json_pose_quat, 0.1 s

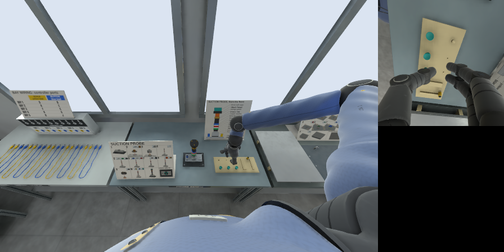R 523 -387 101, 4 -15 -99, 100 1 4, 21, tips 0 -23 176, 15 21 178, -15 21 178. Base. Head -9 48. Camera 134 -21 948, 66 -10 -75, -16 -99 0
{"arm": {"position": [0.523, -0.387, 0.101], "rotation": [0.069, 0.701, 0.709, -0.039], "gripper": 0.021, "thumb": [0.000, -0.023, 0.176], "index": [0.015, 0.021, 0.178], "middle": [-0.015, 0.021, 0.178]}, "base": [0.000, 0.000, 0.000], "head": [-0.156, 0.839]}

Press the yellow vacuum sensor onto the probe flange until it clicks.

{"arm": {"position": [0.537, -0.441, 0.100], "rotation": [0.063, 0.725, 0.684, -0.044], "gripper": 0.022, "index": [0.015, 0.022, 0.178], "middle": [-0.015, 0.022, 0.178]}}
